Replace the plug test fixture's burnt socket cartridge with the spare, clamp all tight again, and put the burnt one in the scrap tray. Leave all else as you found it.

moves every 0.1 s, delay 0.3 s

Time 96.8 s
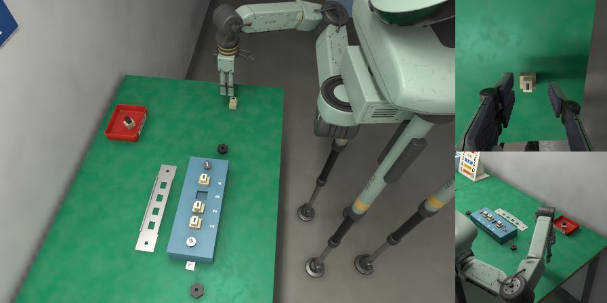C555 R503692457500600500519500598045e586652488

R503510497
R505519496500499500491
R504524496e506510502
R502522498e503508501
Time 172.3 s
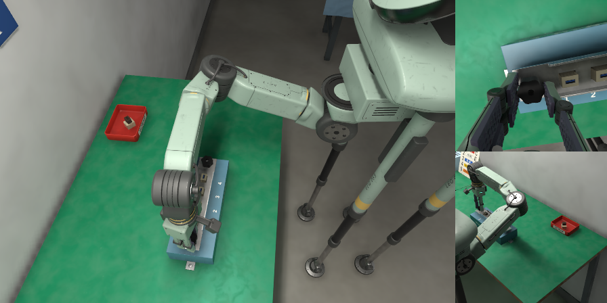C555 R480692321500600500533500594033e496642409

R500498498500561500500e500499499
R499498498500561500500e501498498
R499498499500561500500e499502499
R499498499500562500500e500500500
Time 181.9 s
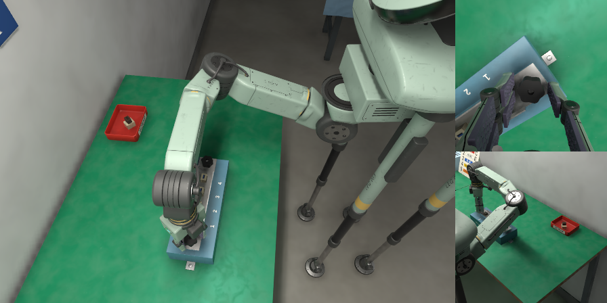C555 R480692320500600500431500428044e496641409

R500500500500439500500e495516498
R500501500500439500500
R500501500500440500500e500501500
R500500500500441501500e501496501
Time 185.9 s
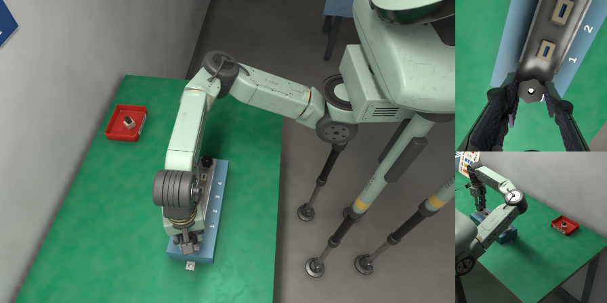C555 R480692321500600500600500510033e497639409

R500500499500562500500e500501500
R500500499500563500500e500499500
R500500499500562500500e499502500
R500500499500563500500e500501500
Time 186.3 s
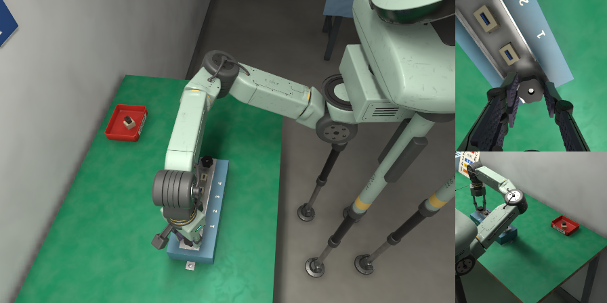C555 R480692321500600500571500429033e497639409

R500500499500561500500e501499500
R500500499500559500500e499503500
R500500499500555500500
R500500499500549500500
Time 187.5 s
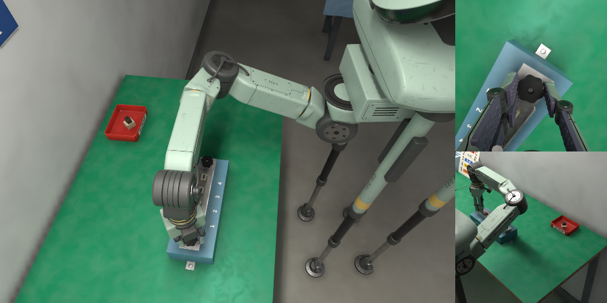C555 R480692321500600500409500458033e496640409

hold
hold
hold
hold
R499500500
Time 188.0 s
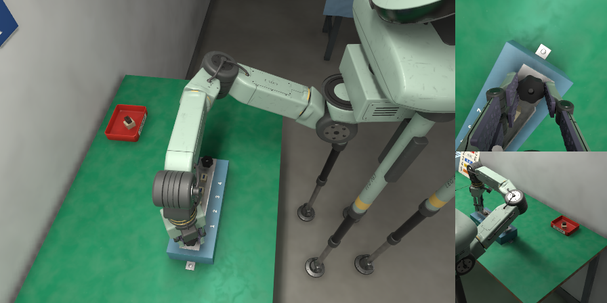C555 R480692320500600500409500460037e496640409

R499494500
R500485500
R501473500499500500540
R502465501
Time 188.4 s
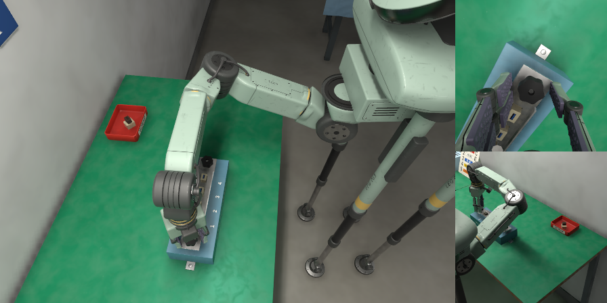C555 R480692320500600500408500460050e496640409

R505461505
R512458509
R520462516
R528471522501500500500
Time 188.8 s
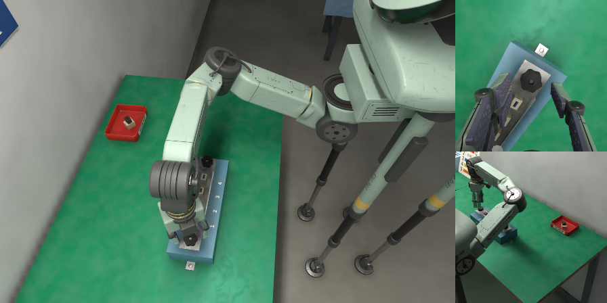C555 R480682321500600499408500460056e498635408

R533478526e512489525
R536482527e512491527
R533486525e511493525
R528489521
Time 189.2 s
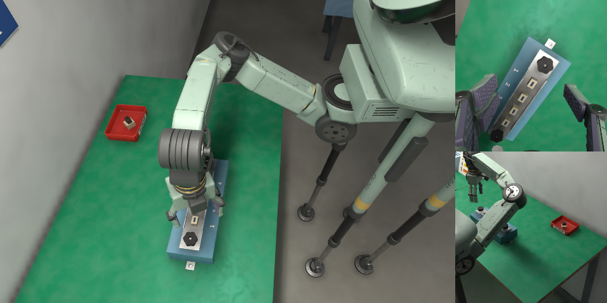C555 R488667327500600499408499460089e503627414

R520493515
R509497507
hold
hold
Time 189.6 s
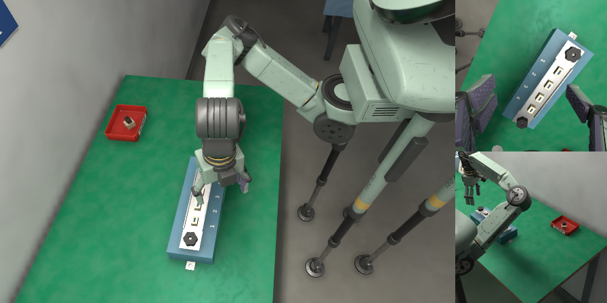C555 R501660337499600499408499460090e508624424

hold
hold
hold
hold
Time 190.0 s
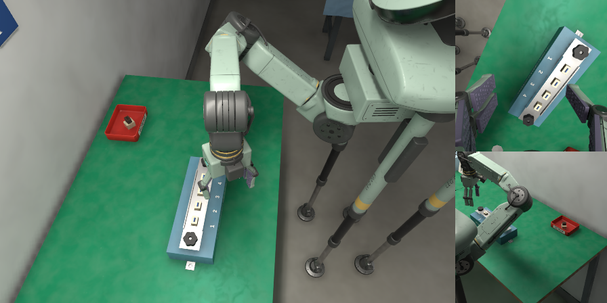C555 R504659339500600500408500460090e509623426

hold
hold
hold
hold
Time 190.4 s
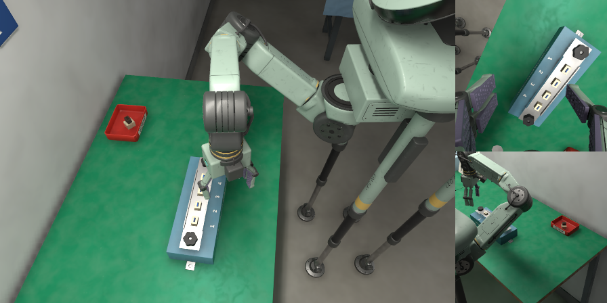C555 R504659339500600500408500460090e509623425

hold
hold
hold
hold
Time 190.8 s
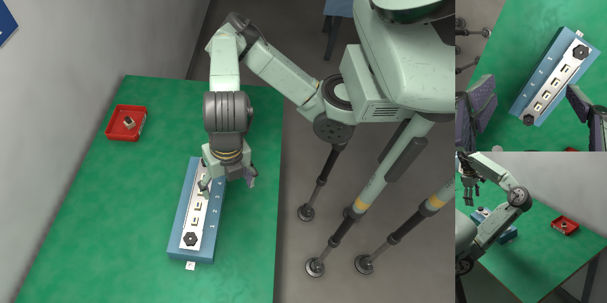C555 R504659339500600500408500460090e509623425

done
